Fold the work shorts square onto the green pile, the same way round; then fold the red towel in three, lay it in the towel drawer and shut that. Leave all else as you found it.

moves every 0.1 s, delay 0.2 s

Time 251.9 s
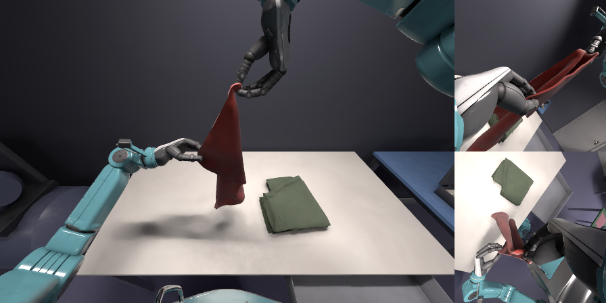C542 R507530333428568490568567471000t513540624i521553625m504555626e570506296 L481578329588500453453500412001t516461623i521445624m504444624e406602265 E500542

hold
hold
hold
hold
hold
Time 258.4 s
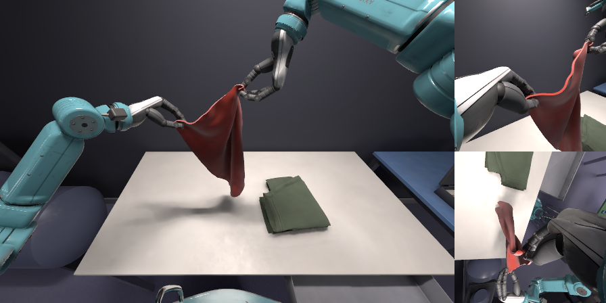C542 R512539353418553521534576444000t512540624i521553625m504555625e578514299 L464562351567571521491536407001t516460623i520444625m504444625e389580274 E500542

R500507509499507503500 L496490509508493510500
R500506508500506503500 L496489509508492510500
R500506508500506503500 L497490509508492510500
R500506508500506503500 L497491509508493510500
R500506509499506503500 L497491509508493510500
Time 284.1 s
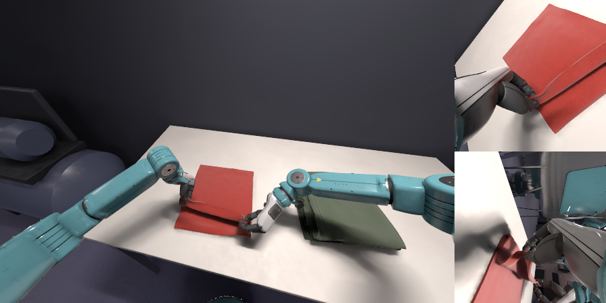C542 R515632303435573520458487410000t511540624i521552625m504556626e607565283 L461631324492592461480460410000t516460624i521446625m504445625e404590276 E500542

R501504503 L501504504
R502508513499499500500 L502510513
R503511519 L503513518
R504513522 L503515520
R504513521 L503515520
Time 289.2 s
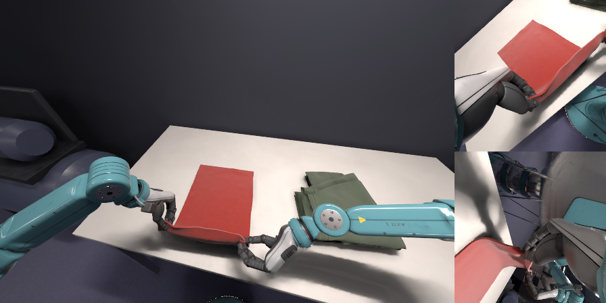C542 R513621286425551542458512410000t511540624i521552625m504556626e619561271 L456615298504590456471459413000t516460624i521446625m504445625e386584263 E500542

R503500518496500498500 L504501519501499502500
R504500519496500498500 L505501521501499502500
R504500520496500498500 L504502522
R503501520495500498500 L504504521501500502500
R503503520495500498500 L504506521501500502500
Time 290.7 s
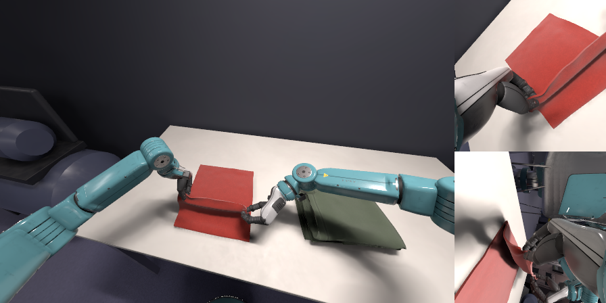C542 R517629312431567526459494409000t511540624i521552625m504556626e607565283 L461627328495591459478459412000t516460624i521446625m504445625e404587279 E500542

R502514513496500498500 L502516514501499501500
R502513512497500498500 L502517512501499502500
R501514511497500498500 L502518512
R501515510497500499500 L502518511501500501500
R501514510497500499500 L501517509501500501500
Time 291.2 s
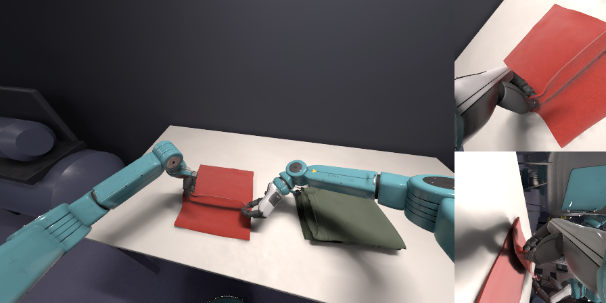C542 R518636319433571522459489410000t511540624i521552625m504556626e600569287 L462635335493591460480459411000t516460624i521446625m504445625e409588282 E500542

R501511508 L501514506501500501500
R500509505499500499500 L501510504
R500505502499500499500 L500506502
L500502501
hold
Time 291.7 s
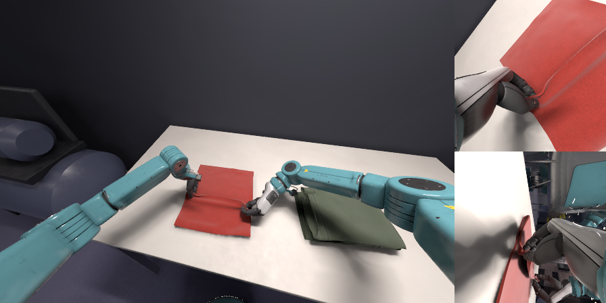C542 R519641322434573519459486410000t511540624i521552625m504556626e595572289 L463642338492591460480459411000t516460624i521445625m504445625e412589282 E500542

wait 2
Rt506517494i499490496 Lt501484494i499511495
Rt505510497i499496498m500495498 Lt500491497i500507497m500503499
Rt505499500i500503500m500500499 L500500501t499501500i500499500m500498500
R501501501t505496501i500506501m500502500 Lt499504500i501497500m500497500
R501501502t505493501i500507501m501504500 L500499502t499507501i500494500m500495500
R501500502t504493500i500507500m501505499 L501499503t499507500i500494500m500495500
R501500503t502494500m500504500 L501499503t499506500i500494500m500495500
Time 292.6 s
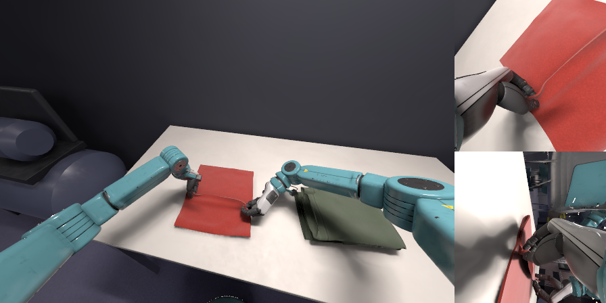C542 R519642322435573519459487410004t514537624i521557625m504557626e595572289 L463642338492591460480460411005t516463624i521443625m504442625e412589282 E500542

R502500504t500496500i500504500m500504500 L501499503t500503500
R502500504t499496500i500504500m500504500 L501499504t500504500i500496500m500496500
R503500504t499496500i500504500m500504500 L501499505i500497500m500496500
R504500506t499496500i500504500m500504500 L501499506t500505500i500495500m500495500
R505499507t500496500i500504500m500504500 L502499508t500504500
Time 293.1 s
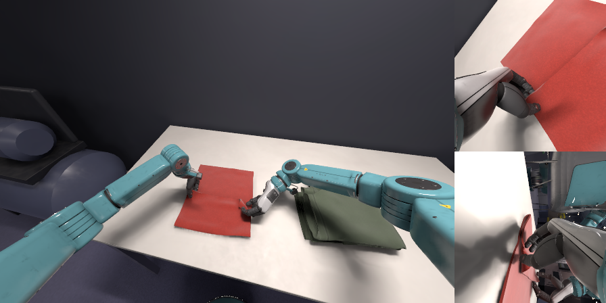C542 R520642324434573519459486410020t516529624i521564625m504564625e594572289 L463641340492591460480460411020t515471624i521435625m504436625e414589283 E500542

R505499509t500496500i500504500m500504500 L502499509501500500500t500505500i500495500m500496500
R506499511t500496500i500504500m500504500 L503498511503500500500i500497500
R507498513t500496500i500504500m500504500 L502497512505500499500t500504500i500497500m500496500
R508497515 L503496514507500499500
R507497516t500497500i500502500m500503500 L503495514507500499500t500503500i500498500m500497500
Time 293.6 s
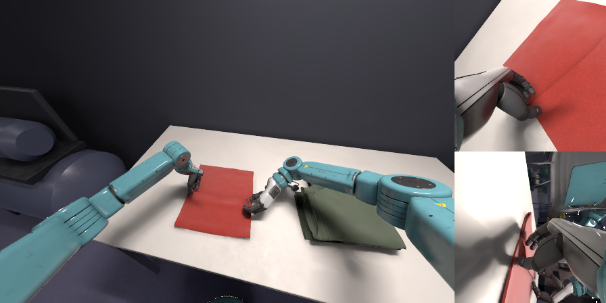C542 R523641329434573519459486410032t515524624i521571625m504570625e591572290 L464640345492592463480462410032t515477624i521429625m504430625e416588285 E500542

R506496515 L503494513506500499500i500498500
R505493513t500497500i500502500m500502500 L502492512506500499500t501502500i500498500m500498500
R505490511t500498500 L502490512505500499500
R504488509t500498500i500502500m500502500 L502489510504500499500t500502500i500498500m500498500
R504486508 L502489509503500499500
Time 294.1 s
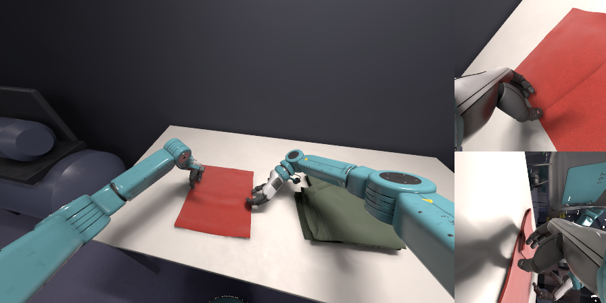C542 R526638336434573519459486410039t515520624i521574625m504574625e587571293 L466637352494596473479473406039t515480624i521426625m504426625e417586286 E500542

R502486506t500498500i500501500 L502489506503500499500t500502500
R502489505t500499500i500501500 L501491505i500499500
R501492503 L501494503502500500500
hold
hold
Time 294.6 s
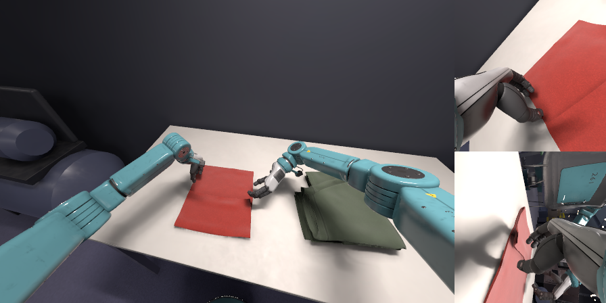C542 R528632339435573519459487410043t515518624i521576625m504576625e587568294 L467632356495597478479477405043t515482624i521424625m504424625e417585288 E500542

hold
R500499500503498500500 L499499500
R501498500506496500500 L499499501
R503497500509493500500e504491501 L498498502500501499500
R503496501511491500500t500499500m500501500 L498498502501501499500
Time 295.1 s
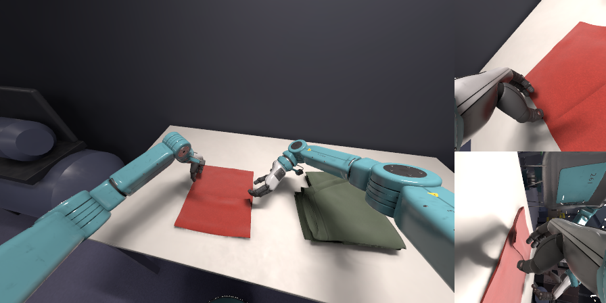C542 R528631339434573520460489409043t515518624i521576625m504576625e588568294 L467632356495598479479478405043t515483624i521424625m504424625e417585288 E500542

R503495501513489500500 L497497502501501500500
R504496501515488499500 L497497502501501500500
R505495502515488499500 L497496503501502500500
R504495502515489500500i500501500 L498497503i500499500m500499500
R503495502515489500500 L498498503501501500500
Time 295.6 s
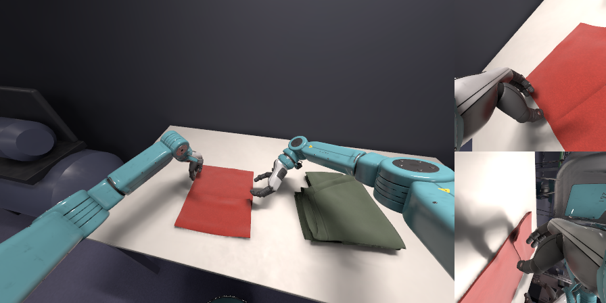C542 R529629340431568524477511403044t515517624i521576625m504577625e591563294 L465631358495598480477480405043t515483624i521424625m504424625e416584288 E500542

R503496502515488499500 L498498503501501499500
R503496502515488499500 L498497503501502499500
R503496502515488500500 L498498503t500501500
R503496503515489500500 L498498503501501500500
R503497503514489500500 L498498503501501500500
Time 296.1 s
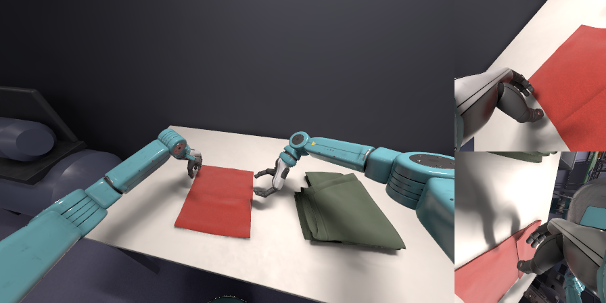C542 R531627341426562526497537407045t515517624i521577625m504577625e595560293 L464629359496598482474481405044t515483624i521423625m504423625e415584288 E500542

R503498504514489499500 L499498503501502500500
R502498504515488499500t500499500i500501500m500501500 L499499503m500499500
R502498504515488500500 L499499503501501500500
R502499504515488500500 L499499503501501499500
R502500504514488499500 L499499504501501499500
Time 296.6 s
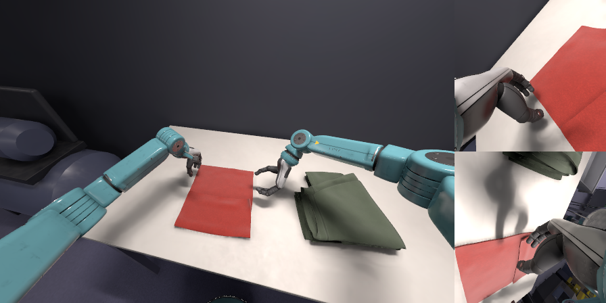C542 R532625343421555526516560421045t515517624i521577625m504577625e598557292 L464628361495598483472483406045t515483624i521423625m504423625e415583288 E500542

R501500504514488499500 L500500504501501500500t500501500i500499500
R502500505513488498500 L500500504501501500500
R501500505512487496500t500499500i500501500 L500500503501501500500i500499500
R501500506511486495500 L500499504
R500499506511485495500m500501500 L500500504501501499500t500501500i500499500m501499500
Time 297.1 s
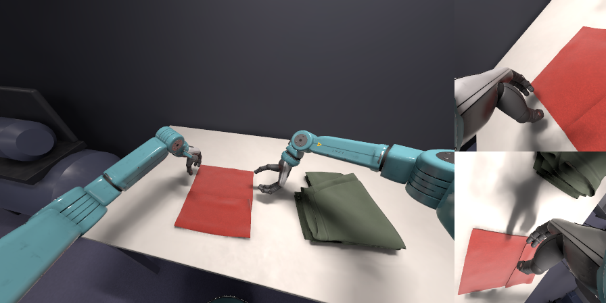C542 R533625345417551521533576444046t515516624i521578625m504578625e599556291 L463628363496599485470484406047t515484624i521422625m504422625e415583289 E500542

R501499507511486495500 L500500505
R500499507512486495500 L500500505501500500500m500499500
R500500507512486495500 L500499505502500500500
R500500507511486494500t501499500i500501500 L500500504t500501500
R500499508511486494500 L500501505
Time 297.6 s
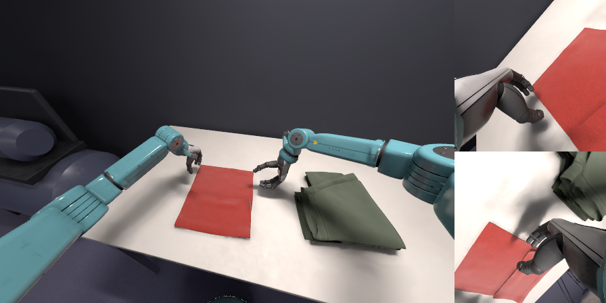C542 R533625348418556510551581472048t515516624i521578625m504579625e597554293 L463628365496599487469486406048t515485624i521422625m504421625e416582289 E500542

R499499508511485495500m500501500e496493503 L501500505501501499500i500499500m500499500
R499500508511485495500t500499500 L501500505
R499500508511486495500 L500500505502500500500
R499499508512486495500 L501500506502500500500
R500499507512486495500t500499500i500501500 L501500506t500501500i500499500
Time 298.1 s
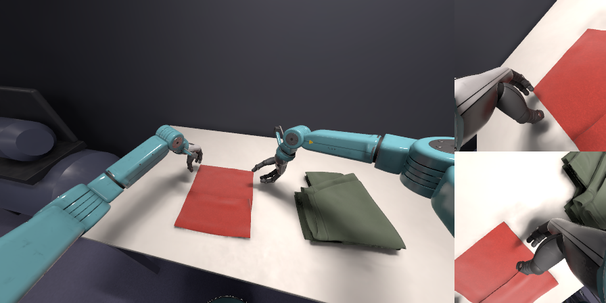C542 R533625352422563500563578503050t515515624i521579625m504579625e595552295 L464628368497599488468488406050t515485624i521421625m504420625e418582290 E500542

R499499508511486495500 L501500506
R499499508511486495500m500501500 L500500505501500500500
R499499508511486496500 L501499505502501499500
R499499507511486495500 L501500505
R498500508510486494500 L502500506
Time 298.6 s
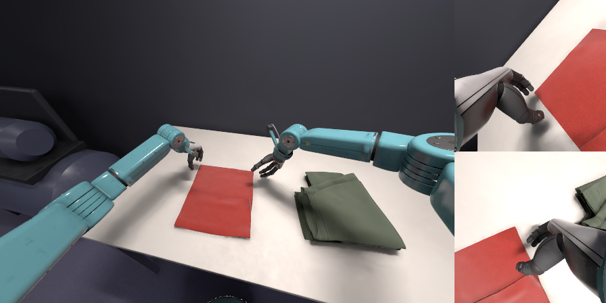C542 R533624356429570495564568534051t515514624i521580625m504580625e595550295 L464628371497600491468490406051t515486624i521420625m504420625e419581291 E500542

R497500508509485492500 L502500506501500500500t500501500m500499500
R497500508507485491500 L501501505
R497500508507485491500 L501501505501500500500
R496501508507485491500 L503501505501501500500
R496502509507485490500 L504501505
